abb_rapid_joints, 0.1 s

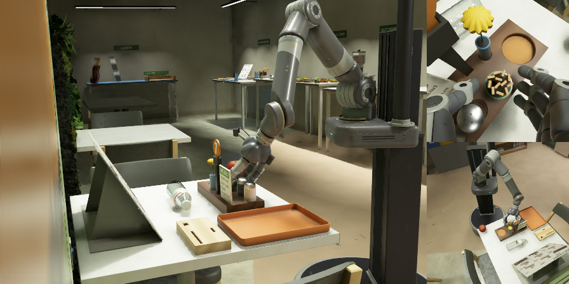R joints -31 38 20 115 122 -57 61, 517 281 804, 49 -29 -82, -48 -87 2, 67, tips 0 -45 176, 30 42 178, 0 45 178, -30 42 178. Torso joints 680. Base. Camera 482 1778 1214, 7 -98 -18, -100 -7 -3
MoveAbsJ [-31.3,37.6,20.2,115.5,122.4,-57.2,61.3], vmax, fine, tool0;
g_MoveTo 66.7;
Set_thumb [0.0,-44.7,176.0];
Set_index [30.3,42.5,177.9];
Set_middle [0.0,45.3,178.3];
Set_ring [-30.3,42.4,178.2];
Set_torso [679.8];
Set_base [0.0,0.0,0.0];

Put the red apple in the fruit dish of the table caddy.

g_MoveTo 89.7;
Set_thumb [0.0,-58.0,176.1];
Set_index [30.3,55.5,177.9];
Set_middle [0.0,54.4,178.6];
Set_ring [-30.3,54.7,178.8];
